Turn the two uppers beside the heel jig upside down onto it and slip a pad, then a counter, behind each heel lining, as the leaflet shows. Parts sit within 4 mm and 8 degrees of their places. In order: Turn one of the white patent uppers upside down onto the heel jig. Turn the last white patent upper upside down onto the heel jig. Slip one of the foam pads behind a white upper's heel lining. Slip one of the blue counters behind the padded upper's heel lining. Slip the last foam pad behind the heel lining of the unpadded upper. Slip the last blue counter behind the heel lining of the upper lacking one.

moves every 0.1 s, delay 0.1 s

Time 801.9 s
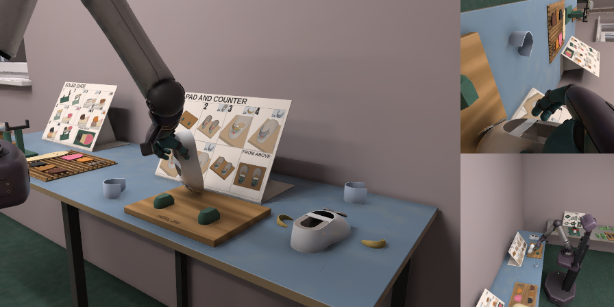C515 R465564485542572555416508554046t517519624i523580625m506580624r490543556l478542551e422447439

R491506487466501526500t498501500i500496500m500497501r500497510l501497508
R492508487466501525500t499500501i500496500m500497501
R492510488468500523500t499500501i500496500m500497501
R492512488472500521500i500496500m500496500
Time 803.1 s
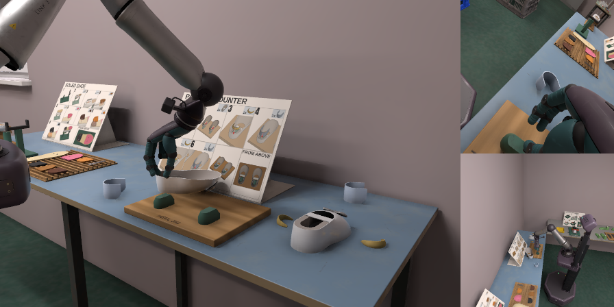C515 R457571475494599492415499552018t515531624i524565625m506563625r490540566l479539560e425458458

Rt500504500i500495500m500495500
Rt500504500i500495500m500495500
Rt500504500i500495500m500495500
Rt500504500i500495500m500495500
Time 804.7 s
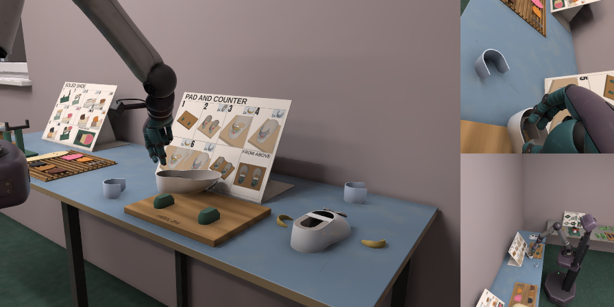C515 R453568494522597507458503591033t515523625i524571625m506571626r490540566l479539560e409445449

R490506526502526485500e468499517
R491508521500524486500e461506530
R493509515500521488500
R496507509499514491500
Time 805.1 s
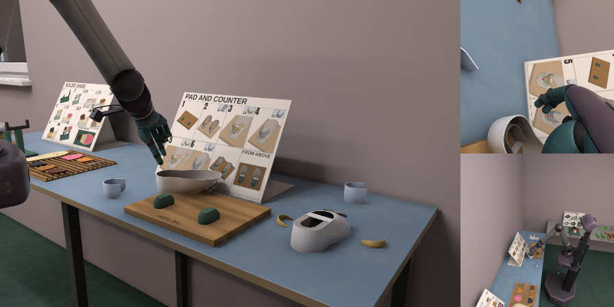C515 R451569503540592501488505599087t515496625i524598626m506597626r490540566l479539560e399443453

hold
hold
R500499499
hold
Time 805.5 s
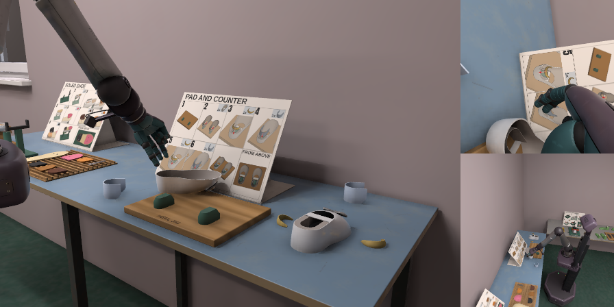C515 R451571505546589494500506600088t515495625i524598625m506598626r490540566l479539560e391446460

hold
R503507499
R508520499501501500500
R512531498501502500500
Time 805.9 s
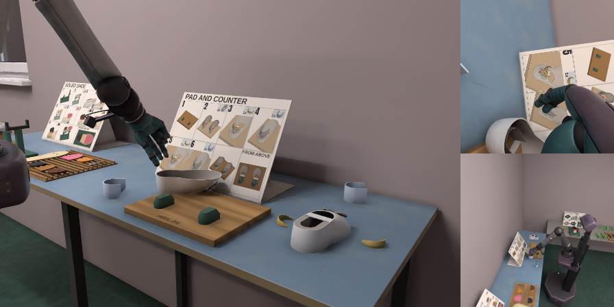C515 R451571505546588494500506600088t515495625i524598625m506598626r490540566l479539560e391446460

R513537498i500499500m500499500
R512533497500501499500t500504500i500495500m500495500
R510527496
R507517497
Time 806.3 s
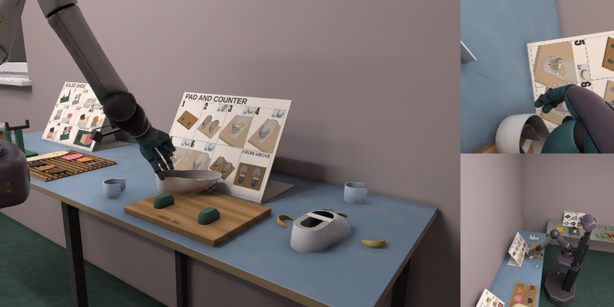C515 R454582505546588494502506600085t515496625i524596626m506597626r490540566l479539560e394455471

Rt500499500i500501500m500500499
R501503498t500504500i500498500m500498500r500501499l500500499
R500501498t499500500i500501500m501500500r500501500l501500500
Rt500504500i500498500m500498500l500500499
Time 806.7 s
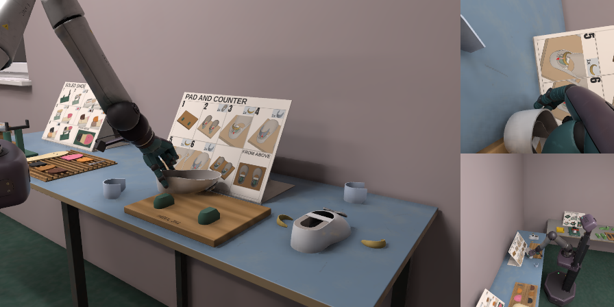C515 R456586505547588494502506600080t515499625i524594626m506593625r490540566l478539560e396459475

R499500499t500503500i500496500m500495500r500500501l500500501
Rt500503500
Rt500502499i500496500m500495500
Rt500502500i500496500m500495500
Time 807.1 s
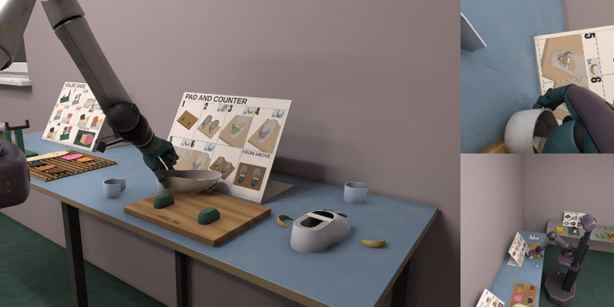C515 R456586505547588494502506600071t515503625i524590626m506589625r490540566l478539560e395459475

R500499499t500503500i500496500m500495500
Rt500505500i500496500m500495500
Rt500499500i500495500m500501500
Ri500495500m500501500
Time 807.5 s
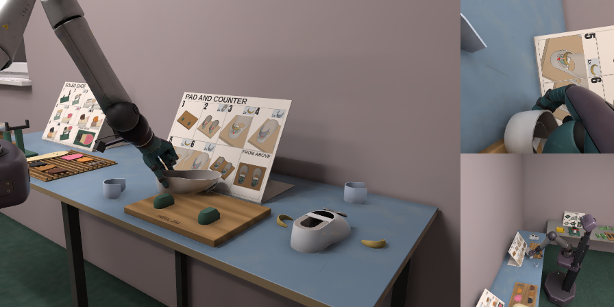C515 R456586505547588494502506600064t515505625i524585626m506585625r490540566l478539560e395459475

Rt500501500i500501500m500499500
Rt500508500i499500500m500497500r500500499l501500499
Rt501513500i500498500m500494499r500500497l501500497
Rt500513500i500495500m500494499
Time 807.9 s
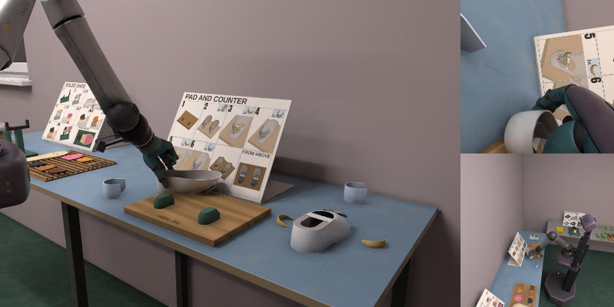C515 R456586505547588494502506600064t515505624i523584626m506585625r490540566l479539560e395459475

Ri500494500m500493499r500500497
R499491498i499493500r500500497l501501497
R499478498m500493499
R499474498t500512500i499494500r500500497
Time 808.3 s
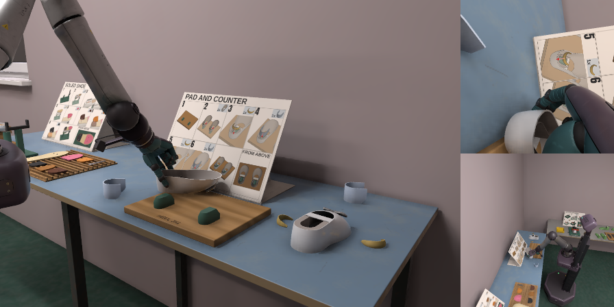C515 R456585505547588494502506600062t515506625i524583626m506584625r490540562l479539556e395459475

R499480498r500500497l500500498
hold
Rr500501497l500500498
hold
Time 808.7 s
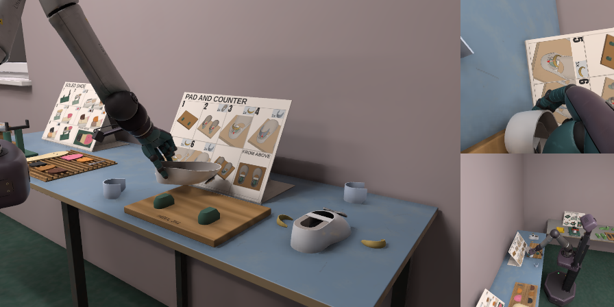C515 R456580504547588494502506600062t515506625i523583626m506584625r490540559l479540553e394453469

hold
Rr499501498l500501499
hold
R500494496500496500500
R499487492500490500500r500502499l500501499
R500481481500480500500
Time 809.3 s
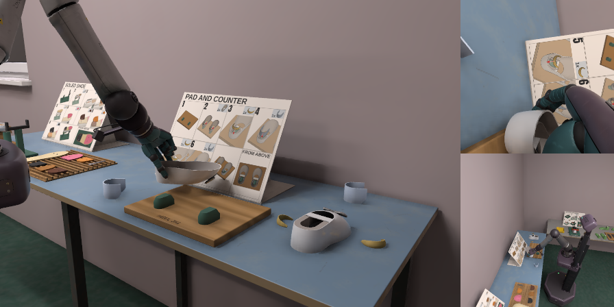C515 R456579504547588495500506600062t515506625i523583626m506584625r490542556l478541552e395453469

R500480469501472499500e525481464
R501482457501465499500e529486465
R500487449501460499500e529492471
R499492443500457500500e532499478
